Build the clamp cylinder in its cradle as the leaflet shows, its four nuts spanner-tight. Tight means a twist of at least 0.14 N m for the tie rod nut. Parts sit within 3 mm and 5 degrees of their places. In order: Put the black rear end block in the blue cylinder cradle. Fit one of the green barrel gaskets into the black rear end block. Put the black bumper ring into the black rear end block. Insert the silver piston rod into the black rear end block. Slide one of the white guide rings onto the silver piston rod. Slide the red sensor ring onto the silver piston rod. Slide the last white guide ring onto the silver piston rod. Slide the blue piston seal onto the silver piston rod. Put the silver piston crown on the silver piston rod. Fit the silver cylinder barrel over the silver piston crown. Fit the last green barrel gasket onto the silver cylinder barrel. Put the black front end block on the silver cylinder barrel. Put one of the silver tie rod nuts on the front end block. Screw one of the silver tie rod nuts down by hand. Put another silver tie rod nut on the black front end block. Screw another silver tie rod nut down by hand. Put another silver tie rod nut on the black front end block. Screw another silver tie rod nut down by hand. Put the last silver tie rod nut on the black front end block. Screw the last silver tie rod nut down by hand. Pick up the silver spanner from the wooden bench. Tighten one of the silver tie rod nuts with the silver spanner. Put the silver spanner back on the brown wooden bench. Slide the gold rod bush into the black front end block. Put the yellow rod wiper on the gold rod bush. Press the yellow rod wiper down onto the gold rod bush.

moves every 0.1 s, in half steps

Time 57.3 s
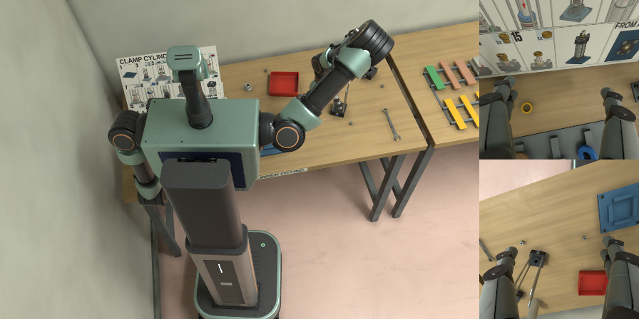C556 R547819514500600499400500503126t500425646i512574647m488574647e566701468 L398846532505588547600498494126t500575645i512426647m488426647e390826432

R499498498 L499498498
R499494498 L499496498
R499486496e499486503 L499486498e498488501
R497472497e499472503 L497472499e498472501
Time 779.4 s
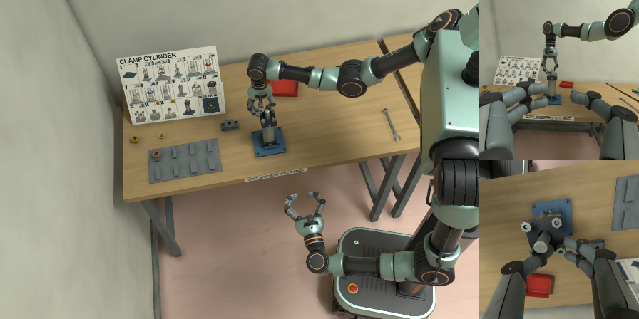C556 R490817511501600499401500488015t500483646i512515647m488516647e567761494 L521809415485491598599498515029t500524629i512477631m488477631e602784346

R502498499501466502500t500501499
R504498499501436502500
R504498501500410500500
R503498501500398500500
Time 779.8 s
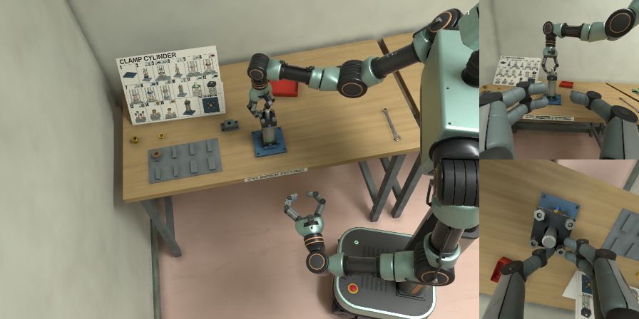C556 R491817512501600499419500441014t500484645i512515647m488516647e568761494 L521809415485491598599498515029t500524629i512477631m488477631e602784346

R501498502500400500500
R501498502500422500500
R501496502500448500500
R503496501500476500500
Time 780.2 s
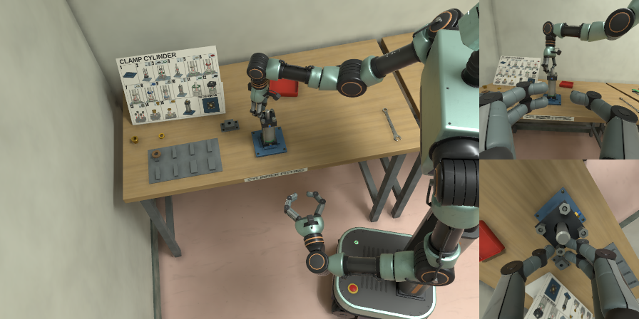C556 R491817513501600500457500409014t500484645i512515647m488516647e567760494 L521809415485491598599498515029t500524629i512477631m488477631e602784346

R504496501500492500500
hold
hold
R502498499t500504500i500495500m500495500
Rm500494500
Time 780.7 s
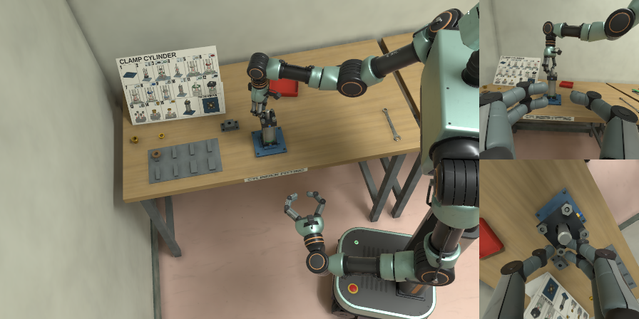C556 R491817513501600500459500409013t500485645i512515647m488515647e567761494 L521809415485491598599498515029t500524629i512477631m488477631e602784346

Rt500504500i500494500
Rt500504501i500494500m500494500
R504498499500502500500t500499500i500494500m500499500
R504498499500516500500t500501499i500497499m500498499
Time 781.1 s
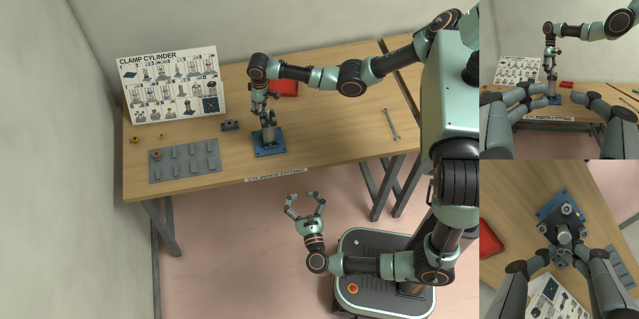C556 R491817513501600500458500409005t500488646i512508647m488510648e567760494 L521809415485491598599498515029t500524629i512477631m488477631e602784346

R504498499500534500500t500504498m500496498
R504498499500564500500t500509497i500498498m500493497
R504498499500590500500t500508498
R503498497500604500500
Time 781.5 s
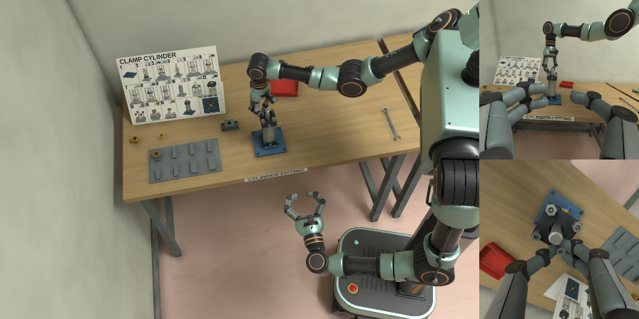C556 R491817512501600499424500435003t500489645i512507646m488510647e567761494 L521809415485491598599498515029t500524629i512477631m488477631e602784346

R503496497500602500500t500506497i500497498m500493497
R503498497500578500500t500507497i500496499m500492497
R501498497500550500500t500506498i500497499m500494498
R502498499501526502500t500502500i500499500m500498500
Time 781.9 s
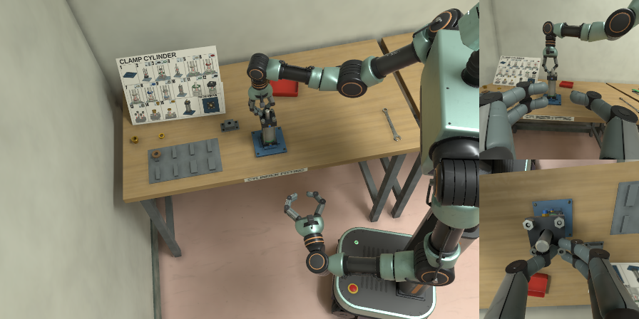C556 R491817511501600499401500486002t500490645i512507646m488510647e567761494 L521809415485491598599498515029t500524629i512477631m488477631e602784346

Rt500499500i500501500m500501500
Rt500498500i500503500m500502500
R502498499t500497500i500504500m500504500
Rt500496500i500505500m500505500
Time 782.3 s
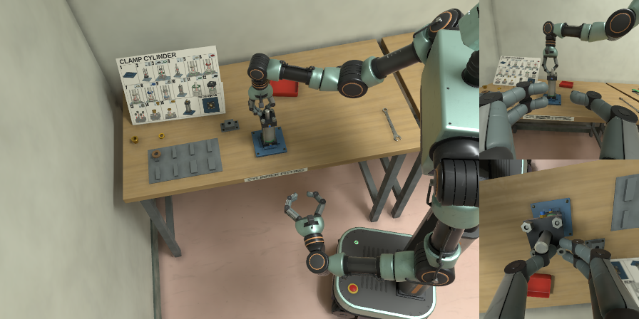C556 R491817511500600499400500490007t500487646i512509646m488512647e568761493 L521809415485491598599498515029t500524629i512477631m488477631e602784346

Ri500506500m500504499
Rm500502499
hold
hold
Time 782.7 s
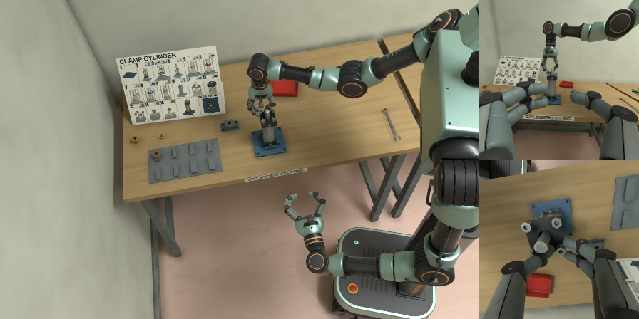C556 R491817511500600499400500490014t500484646i512515646m488516646e568761493 L521809415485491598599498515029t500524629i512477631m488477631e602784346

R503498501500498500500m500499500
R503498501500486500500
R503496503500466500500
R503496501500436500500
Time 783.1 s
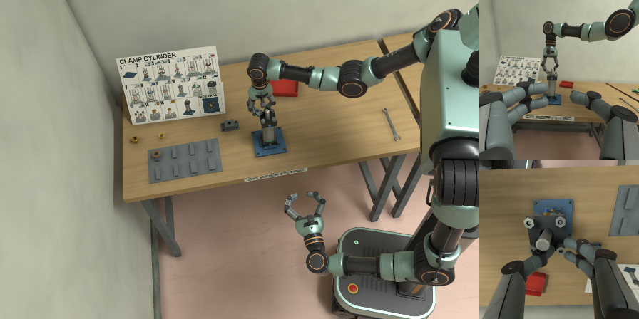C556 R491817512500600499404500473014t500484646i512515646m488515646e568761494 L521809415485491598599498515029t500524629i512477631m488477631e602784346

R501496502500410500500
R501496502500398500500
R501498502500398500500
R503500501500420500500
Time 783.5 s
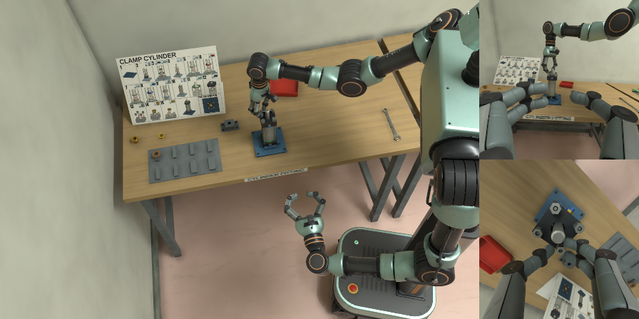C556 R491817513501600499444500417014t500484646i512515646m488515646e567760494 L521809415485491598599498515029t500524629i512477631m488477631e602784346

R503498501500450500500
R503498501500474500500
hold
hold
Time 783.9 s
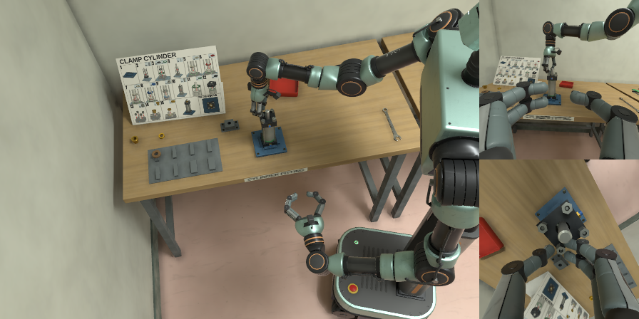C556 R491817513501600499459500409014t500484646i512515646m488515646e567760494 L521809415485491598599498515029t500524629i512477631m488477631e602784346

Rt500505499i500497500m500496500
Rt500506499i500496500
Rt500506500m500495500
Rt500505500i500496500m500495500
R502498499500502500500t500499500i500496500m500495500
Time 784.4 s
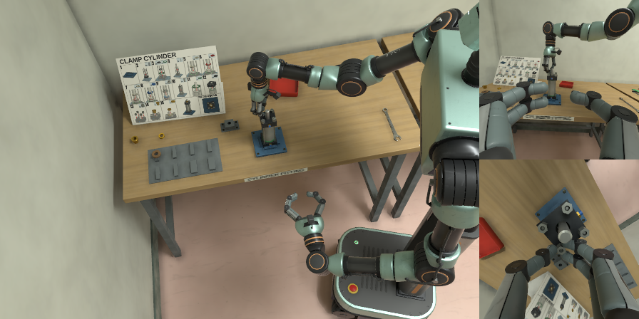C556 R491817513501600500458500409005t500489646i512512646m488511647e567760494 L521809415485491598599498515029t500524629i512477631m488477631e602784346

R502498499500514500500m500500499
R504498499500534500500i500495500m500501499
R504498499500566500500i500495500
R504498499500592500500i500494500
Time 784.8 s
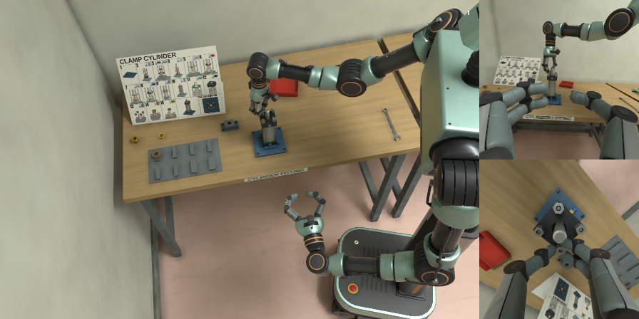C556 R491817513501600499437500422006t500487646i512509647m488511646e567760494 L521809415485491598599498515029t500524629i512477631m488477631e602784346

R504498499500602500500t500504499i500499499m500498500
R503498501500600500500t500507497i500498498m500494498
R503498501500578500500t500510496i500497498m500491497
R503498501500552500500t500506498i500498499m500493498
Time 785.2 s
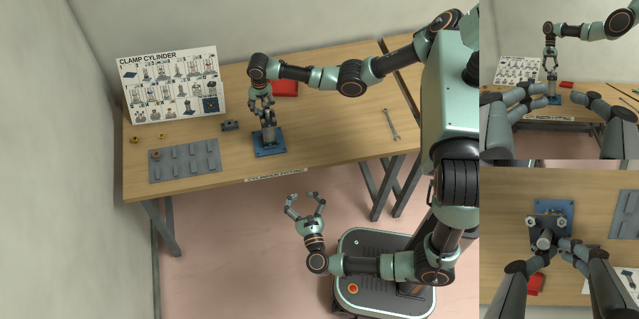C556 R491817512501600499403500474003t500489645i512507646m488510646e567760494 L521809415485491598599498515029t500524629i512477631m488477631e602784346

R503498501501526502500t500501500i500499500m500500499
Rt500497501i500501501m500504501
Rt500496501i500502501m500505501
Rt500495500i500504500m500506501
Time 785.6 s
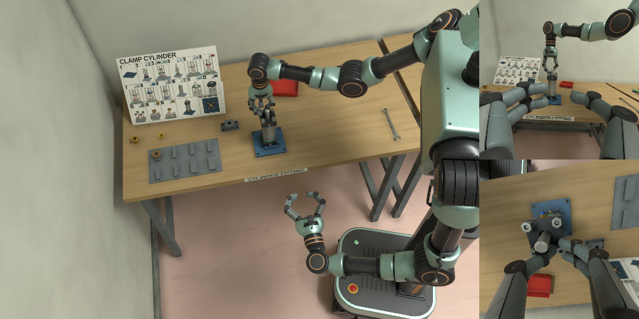C556 R491817511500600499400500491006t500487646i512508647m488512647e568761494 L521809415485491598599498515029t500524629i512477631m488477631e602784346

Rt500496500i500504500m500505500
Ri500504500m500502500
Ri500503500
R504496499500498500500
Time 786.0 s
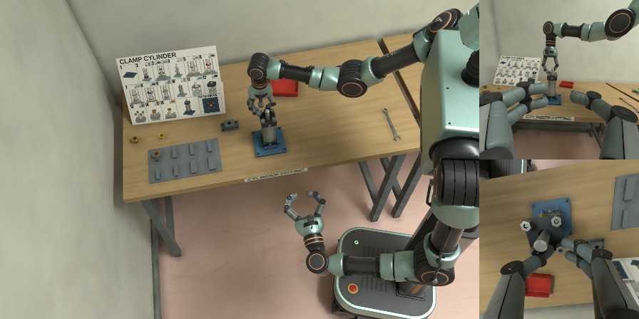C556 R490817512500600499400500490014t500483646i512512647m488516647e568761494 L521809415485491598599498515029t500524629i512477631m488477631e602784346

R504498499500484500500
R502498499500466500500
R503498501500436500500i500502500
R501498502500410500500
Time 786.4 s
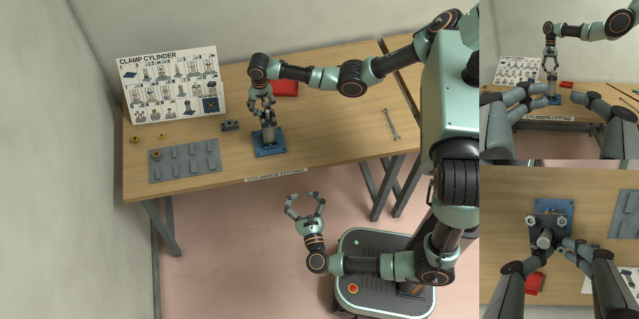C556 R491817512500600499406500466014t500483646i512513647m488516647e567761494 L521809415485491598599498515029t500524629i512477631m488477631e602784346

R503498501500396500500m500499500
R501498502500398500500t500501500
R503498501500420500500
R500498500500448500500
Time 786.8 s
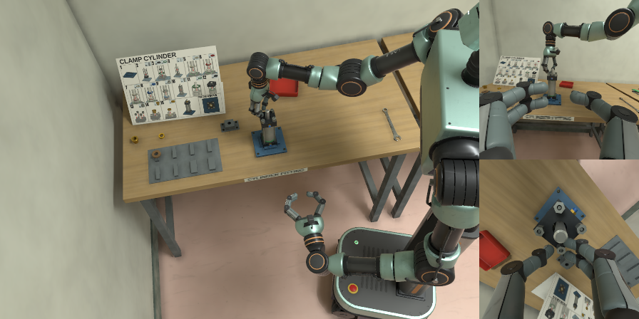C556 R491817513501600499448500414014t500484646i512515647m488515647e567760494 L521809415485491598599498515029t500524629i512477631m488477631e602784346

R502498499500474500500
hold
hold
Rt500505500i500495500m500495500
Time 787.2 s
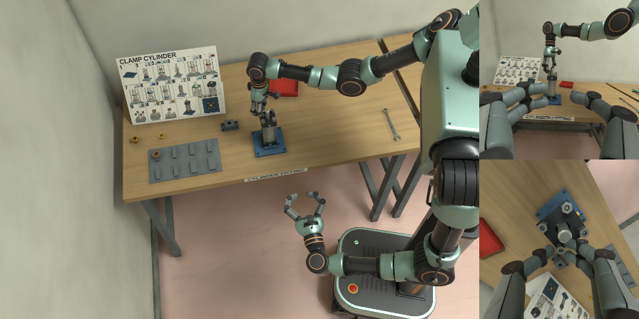C556 R491817513501600499459500409014t500484646i512515647m488515647e567760494 L521809415485491598599498515029t500524629i512477631m488477631e602784346

Rt500506500m500494500
Ri500495500
Rt500506500i500494500m500494500
R502498499500502500500t500500499i500499500m500494500
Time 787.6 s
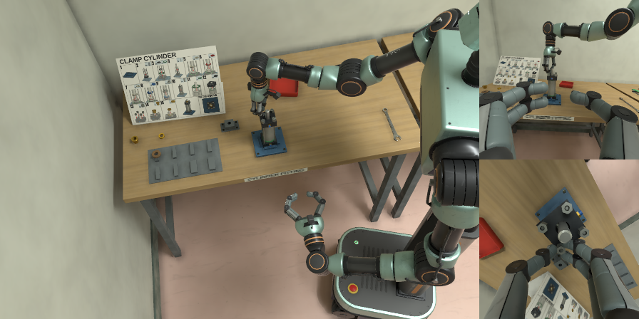C556 R491817513501600499458500409004t500489646i512510647m488510647e567760494 L521809415485491598599498515029t500524629i512477631m488477631e602784346

R502498499500514500500t500503499i500498499m500498499
R504498499500534500500t500506497i500496498m500497498
R504498499500564500500t500510496i500493497m500495497
R504498499500590500500t500510496m500494497
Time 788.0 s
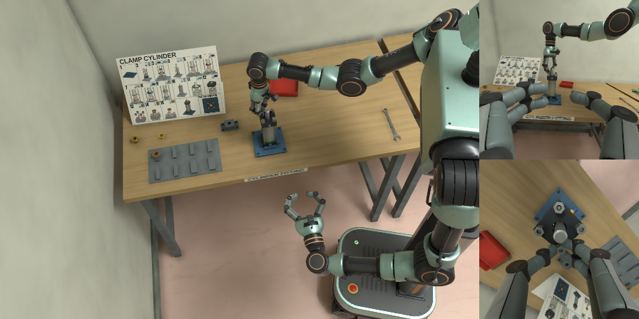C556 R491817513501600499444500417003t500489646i512510647m488509647e567760494 L521809415485491598599498515029t500524629i512477631m488477631e602784346

R503498497500604500500t500510496i500493497m500493497
R503498497500600500500
R501496497500580500500
R502496499500550500500t500507497i500495498m500495498
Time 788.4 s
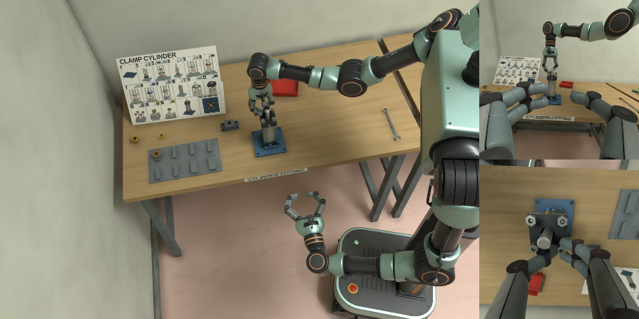C556 R491817512501600499402500479001t500490646i512509647m488508647e567760494 L521809415485491598599498515029t500524629i512477631m488477631e602784346

R500496500501526502500t500502499i500498499m500498499
Rt500499500i500501500m500501500
R503496501500502500500t500498500i500502500m500503500
R503498501t500497500i500504500m500504500
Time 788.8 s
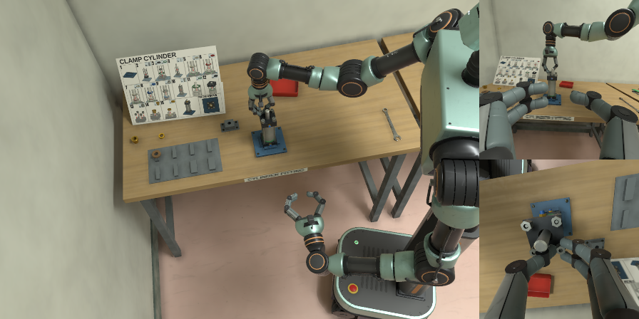C556 R490817512500600499400500490004t500488646i512510647m488509647e567761494 L521809415485491598599498515029t500524629i512477631m488477631e602784346

Rt500496500i500505500m500505500
Rt500496499i500506500m500505500
Ri500504500
Rt500499500i500501500
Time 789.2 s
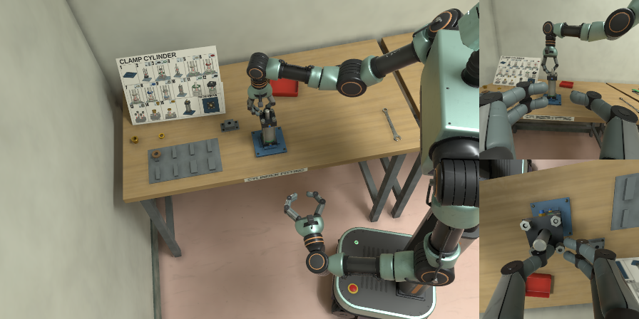C556 R490817512500600499400500491014t500484645i512516647m488514647e567760494 L521809415485491598599498515029t500524629i512477631m488477631e602784346

R504498499
R504498499500496500500
R502498499500484500500
R502498499500466500500
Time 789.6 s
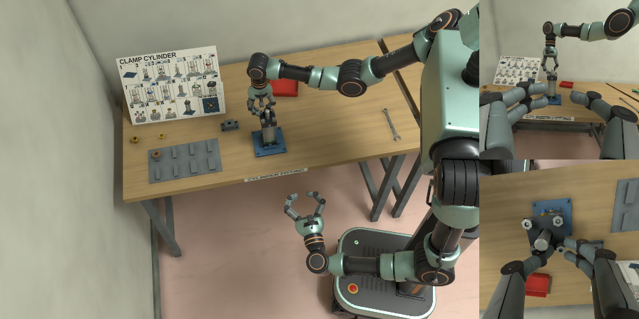C556 R490817512500600499401500483015t500484646i512515647m488515647e567760494 L521809415485491598599498515029t500524629i512477631m488477631e602784346

R502496499500436500500
R504496501500410500500
R503498501501396502500
R503500501501400502500
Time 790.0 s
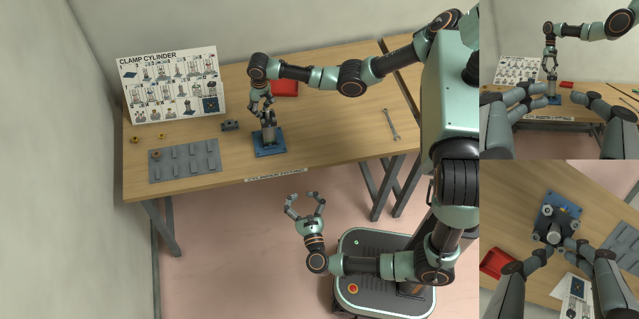C556 R491817513501600499425500434015t500484646i512515647m488515647e567761494 L521809415485491598599498515029t500524629i512477631m488477631e602784346

R502498499500420500500
R502498499500448500500
R502498499500474500500
hold
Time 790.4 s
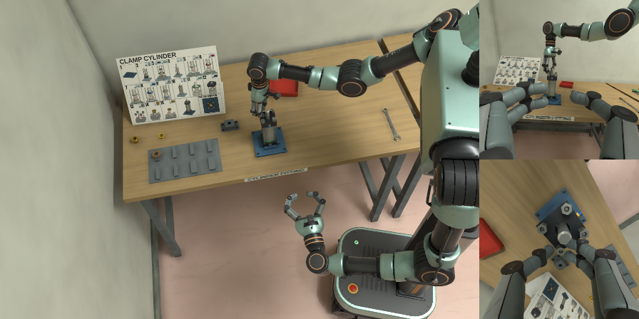C556 R491817513501600500459500409015t500484646i512515647m488515647e567760494 L521809415485491598599498515029t500524629i512477631m488477631e602784346

hold
Rt500505500i500496500m500496500
Rt500506500i500495500m500495500
Rt500506500i500495500m500495500
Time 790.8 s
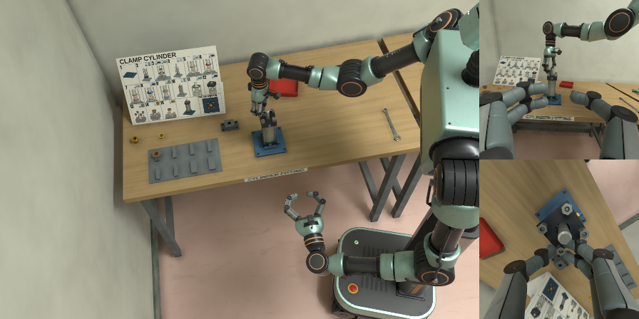C556 R491817513501600500459500409007t500488646i512512647m488512647e567760494 L521809415485491598599498515029t500524629i512477631m488477631e602784346

Rt500506500i500495500m500495500
R502498499500502500500t500501500i500495500m500499500
R504498499500516500500t500500499i500495500
R504498499500534500500t500504498i500499499m500497499
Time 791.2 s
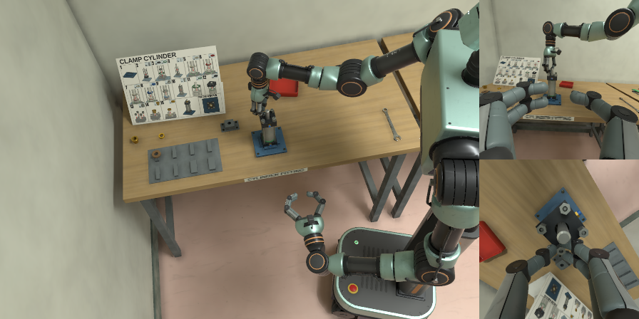C556 R491817513501600500455500411005t500488647i512508647m488511647e567760494 L521809415485491598599498515029t500524629i512477631m488477631e602784346

R504498499500564500500t500509497i500498498m500494498
R504498499500590500500t500510496i500498498m500493497
R504498499500604500500t500509497i500497499
R501498497500602500500i500495498m500493497
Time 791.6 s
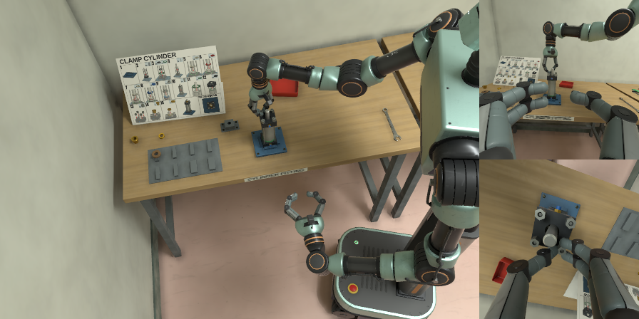C556 R491817512501600499413500450002t500491646i512509646m488510647e567761494 L521809415485491598599498515029t500524629i512477631m488477631e602784346

R501498497500580500500t500509496i500494498m500492497
R502498499501554502500t500507497i500495498m500494498
R502498499501526502500t500503499i500499500m500498500
Rt500499500i500502500m500501500
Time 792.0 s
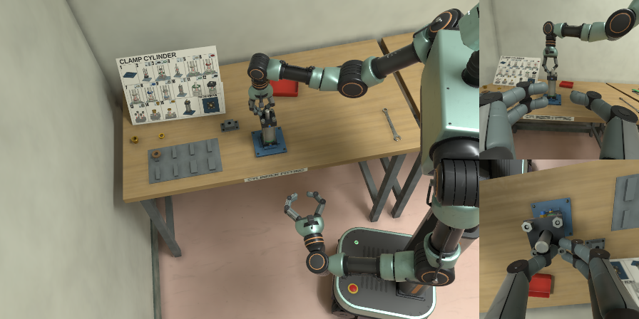C556 R491817511500600499400500490002t500490646i512508646m488511647e568761494 L521809415485491598599498515029t500524629i512477631m488477631e602784346

Rt500498500i500503500m500502500
Rt500497500i500504500m500504500
Rt500496499i500505500m500505499
Rt500495499i500506500
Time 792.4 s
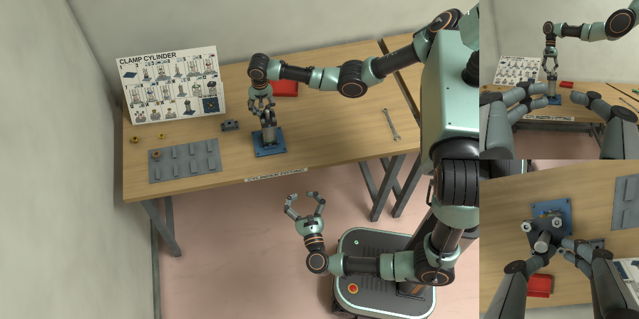C556 R491817511500600499400500490010t500486646i512513646m488515647e568761494 L521809415485491598599498515029t500524629i512477631m488477631e602784346

Rm500501500
R503496501500498500500t500498500i500502500
R503498501500484500500
R502498499500466500500
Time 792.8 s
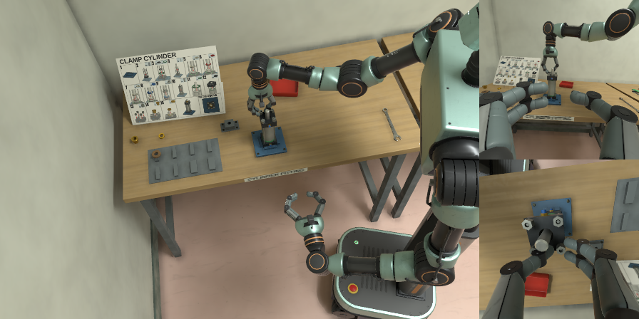C556 R491817512500600499402500483015t500484645i512516646m488515647e568761494 L521809415485491598599498515029t500524629i512477631m488477631e602784346

R502498499500436500500
R501498502500410500500
R501498502500396500500
R503498501500398500500
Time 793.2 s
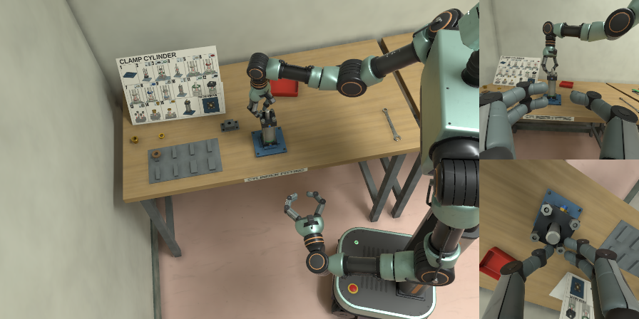C556 R491817513501600499432500427015t500484645i512516646m488515647e567760494 L521809415485491598599498515029t500524629i512477631m488477631e602784346

R503498501500420500500
R503498501500450500500
R503496501500476500500
R504498501500492500500
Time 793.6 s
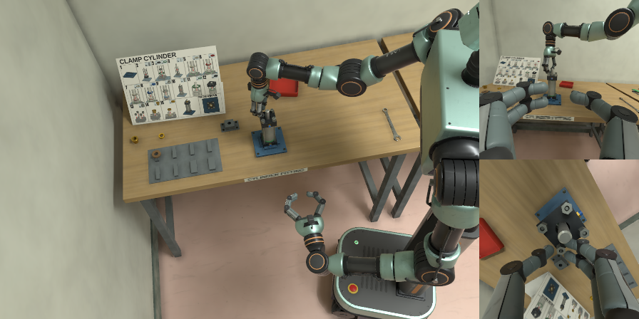C556 R491817513501600500458500409015t500484645i512516646m488515647e567760494 L521809415485491598599498515029t500524629i512477631m488477631e602784346

hold
Rt500504500i500496500m500495500
Rt500505500m500494500
R502498499t500505500i500495500
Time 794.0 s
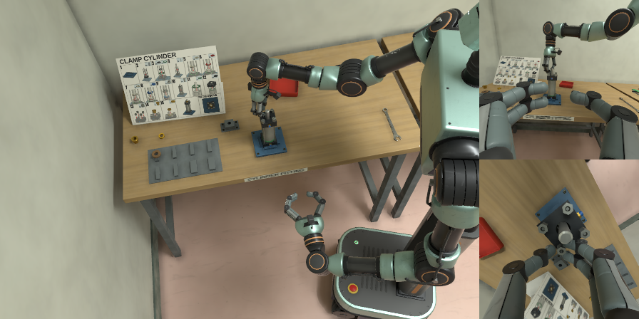C556 R491817513501600500459500409008t500487646i512513646m488512647e567760494 L521809415485491598599498515029t500524629i512477631m488477631e602784346

Rt500505500i500495500
Rt500505500i500495500m500500499
Rt500500499i500495500
R502498499500502500500i500494500
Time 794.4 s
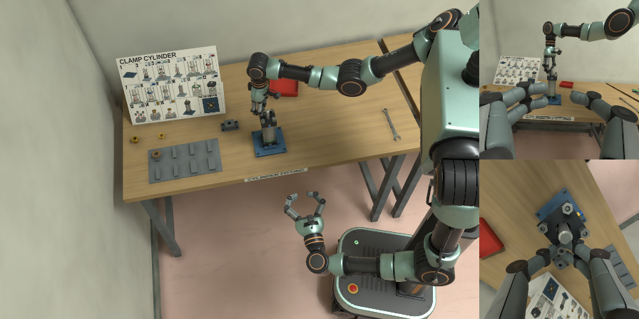C556 R491817513501600500459500409005t500489646i512509647m488512647e567760494 L521809415485491598599498515029t500524629i512477631m488477631e602784346

R502498499500516500500t500504499i500498499m500497499
R502496499500534500500t500508498i500497498m500494499
R504496499500564500500m500495499
R503496497500590500500i500496497m500495498
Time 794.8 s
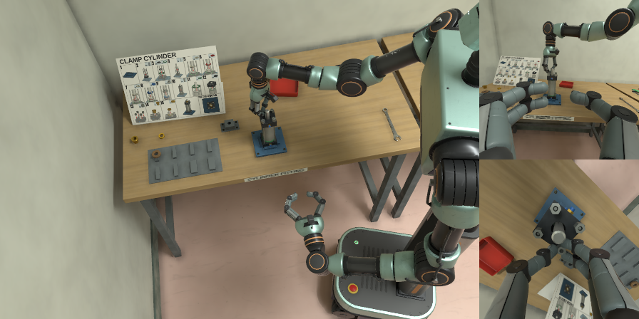C556 R491817513501600499437500422003t500490646i512509647m488510647e567760494 L521809415485491598599498515029t500524629i512477631m488477631e602784346

R503496497501602502500t500507497i500495498m500495498
R502496499501602502500i500495498m500494498
R502496499500580500500t500508496i500495498
R502496499500552500500t500507497i500496498m500495498
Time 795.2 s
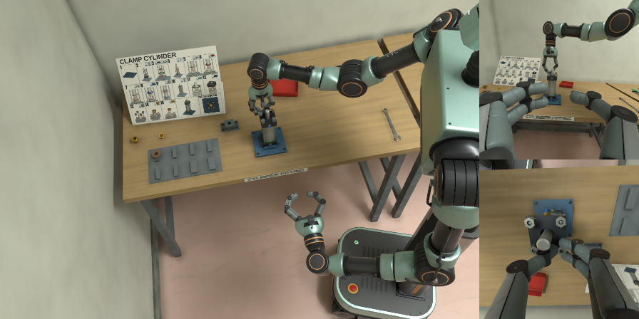C556 R491817512500600499401500483002t500490646i512508646m488510647e567761494 L521809415485491598599498515029t500524629i512477631m488477631e602784346

R500496500500526500500t500502499i500499499m500498499
Rt500499500i500501500m500501500
Rt500498500i500502500m500503500
Rt500497500i500504500m500504500
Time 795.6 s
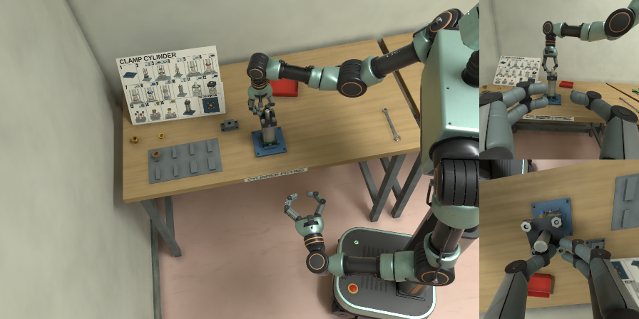C556 R490817511500600499400500490006t500487646i512509646m488511647e567761494 L521809415485491598599498515029t500524629i512477631m488477631e602784346

Rt500496500i500505500m500505500
Rt500496499i500506500m500503500
hold
Rt500499500
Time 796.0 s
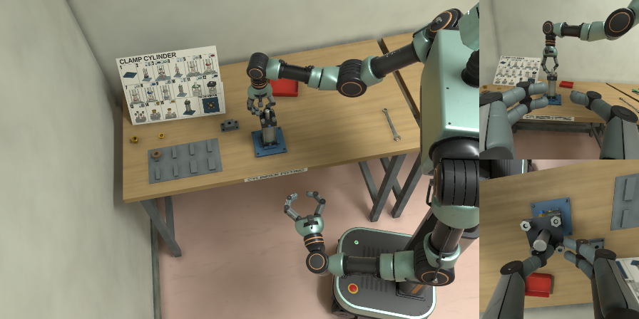C556 R490817512500600499400500490014t500484645i512514646m488515647e567760494 L521809415485491598599498515029t500524629i512477631m488477631e602784346

Ri500501500
R504498499500498500500
R504498499500484500500
R503500501500466500500
R503500501500436500500
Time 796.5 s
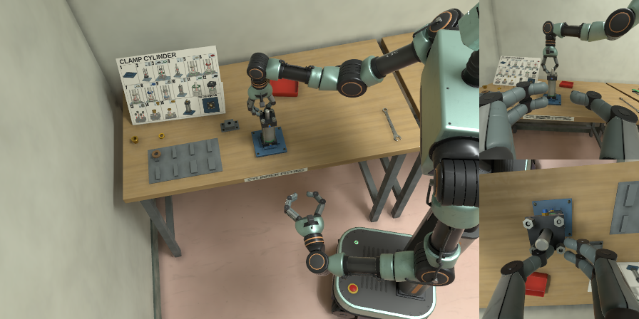C556 R491817512500600499401500483015t500484646i512515646m488515647e567761494 L521809415485491598599498515029t500524629i512477631m488477631e602784346

R501498502500410500500
R501498502500398500500
R503498501500398500500
R503498501500420500500
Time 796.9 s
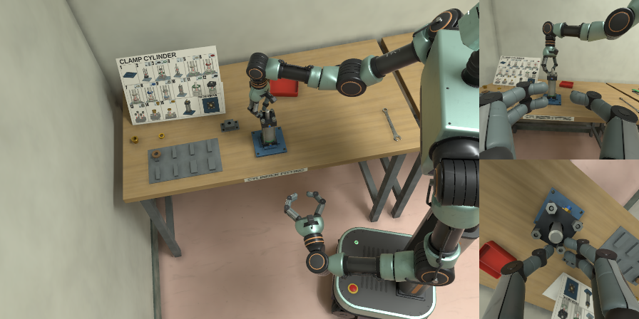C556 R491817513501600500432500427015t500484646i512515646m488515647e567760494 L521809415485491598599498515029t500524629i512477631m488477631e602784346

R502498499500450500500
R502498499500474500500
hold
hold
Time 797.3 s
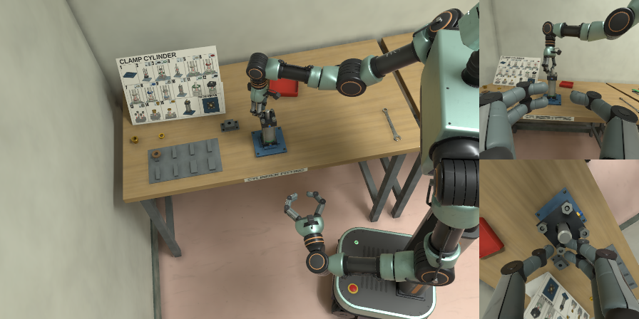C556 R491817513501600500459500409015t500484646i512515646m488515647e567760494 L521809415485491598599498515029t500524629i512477631m488477631e602784346

Rt500505500i500497501m500495500
Rt500506500i500496501
Rt500506500i500495500m500495500
Rt500506500i500494500m500494500
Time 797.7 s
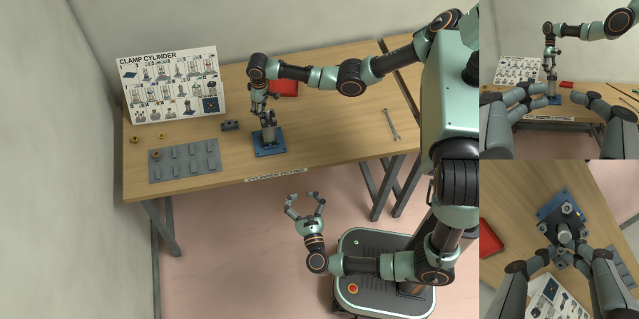C556 R491817513501600500459500409007t500488646i512512647m488511647e567760494 L521809415485491598599498515029t500524629i512477631m488477631e602784346

Rt500501499i500494499
Ri500494500m500499500
R504498499501502502500t500504498i500498499m500497499
R504498501501516502500t500508498i500497499m500495498
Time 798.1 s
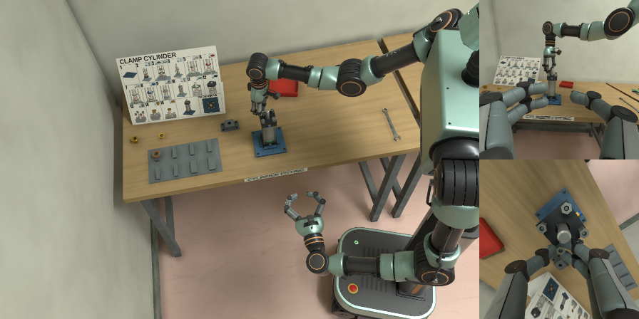C556 R491817513501600500458500409004t500488646i512509648m488509647e567760494 L521809415485491598599498515029t500524629i512477631m488477631e602784346

R504498501500534500500t500512496i500495497m500493497
R504498499500564500500t500509497i500496498
R504498499500590500500i500495498
R503498497500602500500
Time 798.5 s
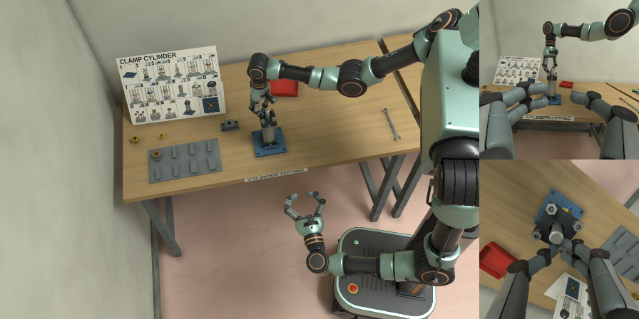C556 R491817513501600500430500428002t500490646i512509647m488509647e567761494 L521809416485491598599498515029t500524629i512477631m488477631e602784346

R503498497500600500500t500509497i500495498m500493497
R504496499500580500500t500509496i500494498m500492497
R502498499500550500500t500508497i500496498m500494498
R502498499500526500500t500502499i500498499m500498499
